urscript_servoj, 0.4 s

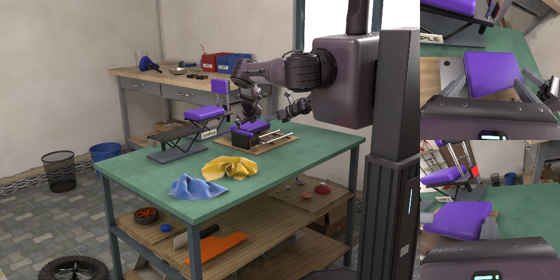R joints 51 41 -67 54 -9 13 -110, 759 -274 63, 81 43 -40, 41 -90 -14, 0. L joints 85 -3 -123 48 -18 -3 -32, 726 -111 86, 60 -43 -68, -21 -90 38, 110. Torso joints 680. Base. Camera -720 1093 630, 79 -53 -32, -57 -82 -5
servoj([0.8843, 0.7154, -1.1778, 0.9357, -0.1599, 0.2337, -1.9183]) # right
rq_move(255) # right
servoj([1.4888, -0.0557, -2.1444, 0.8349, -0.3159, -0.0575, -0.5572]) # left
rq_move(0) # left
set_torso([0.680])
set_base([0.000, 0.000, 0.0000])

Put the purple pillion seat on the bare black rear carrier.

servoj([0.8637, 0.6804, -1.1826, 0.9065, -0.1251, 0.2350, -1.9318]) # right
servoj([1.4325, -0.1055, -2.1523, 0.7403, -0.2865, -0.0409, -0.5744]) # left
set_base([0.000, 0.000, -0.0003])
